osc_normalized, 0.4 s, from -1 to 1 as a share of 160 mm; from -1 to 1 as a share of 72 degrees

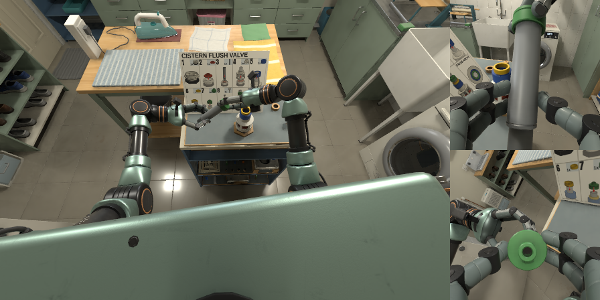R 535 -73 1161, 36 76 -54, 40 -64 -65, 32, tips 0 -24 144, 12 25 146, -12 26 146. L 538 1 1093, 0 -96 -29, -100 0 0, 24, tips 0 20 144, 12 -22 146, -12 -21 146. Base. Camera 115 -9 1659, 43 -7 -90, -15 -99 0

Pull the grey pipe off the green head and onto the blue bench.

[-0.001, -0.041, 0.046, 0.000, 0.000, 0.000, 0.72, 0.000, 0.000, 0.000, 0.000, 0.000, 0.000, 0.000, 0.000, 0.000, -0.005, 0.047, -0.042, -0.002, -0.001, 0.001, 0.86, 0.000, 0.000, 0.000, 0.000, 0.000, 0.000, 0.000, 0.000, 0.000, 0.000, 0.000, 0.000]
